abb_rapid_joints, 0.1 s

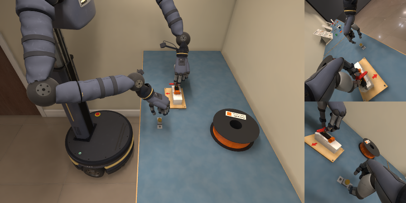R joints 14 47 -41 101 23 -49 35, 495 -259 76, 0 -1 -100, 98 17 0, 21, tips 15 22 124, 15 72 126, 6 44 74, -10 40 66, -21 39 60. L joints 81 1 -138 52 -9 29 94, 564 -40 93, 0 1 -100, -6 100 1, 7, tips 15 -34 125, 24 -57 125, 6 -55 125, -10 -43 56, -22 -42 51. Torso joints 837. Base. Camera 533 -863 729, -9 72 -69, 99 13 1
T_ROB_R: MoveAbsJ [13.6,47.0,-41.0,101.2,23.5,-49.0,35.1], vmax, fine, tool0;
T_ROB_R: g_MoveTo 21.4;
T_ROB_R: Set_thumb [15.2,21.5,124.1];
T_ROB_R: Set_index [15.1,72.2,125.6];
T_ROB_R: Set_middle [6.4,43.7,74.3];
T_ROB_R: Set_ring [-9.8,40.2,66.4];
T_ROB_R: Set_little [-21.3,39.2,59.9];
T_ROB_L: MoveAbsJ [81.2,0.8,-138.4,52.3,-8.9,29.2,93.9], vmax, fine, tool0;
T_ROB_L: g_MoveTo 6.8;
T_ROB_L: Set_thumb [14.7,-34.1,124.9];
T_ROB_L: Set_index [23.7,-56.7,125.2];
T_ROB_L: Set_middle [6.1,-55.3,125.5];
T_ROB_L: Set_ring [-10.1,-42.9,55.7];
T_ROB_L: Set_little [-21.8,-41.6,50.9];
Set_torso [837.4];
Set_base [0.0,0.0,0.0];

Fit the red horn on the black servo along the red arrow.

T_ROB_R: MoveAbsJ [13.9,47.5,-40.9,102.2,24.1,-49.9,35.3], vmax, fine, tool0;
T_ROB_R: g_MoveTo 21.3;
T_ROB_R: Set_thumb [15.3,21.5,124.0];
T_ROB_R: Set_index [14.9,72.4,125.6];
T_ROB_R: Set_middle [6.3,43.7,74.7];
T_ROB_R: Set_ring [-9.8,40.2,66.5];
T_ROB_R: Set_little [-21.1,38.5,59.4];
T_ROB_L: MoveAbsJ [81.2,0.9,-138.4,52.5,-8.9,29.1,93.9], vmax, fine, tool0;
T_ROB_L: g_MoveTo 0.0;
T_ROB_L: Set_thumb [15.9,-50.3,119.8];
T_ROB_L: Set_index [22.0,-48.9,122.2];
T_ROB_L: Set_middle [6.2,-47.6,121.5];
T_ROB_L: Set_ring [-10.2,-43.2,55.5];
T_ROB_L: Set_little [-21.1,-40.8,51.8];
Set_torso [830.8];
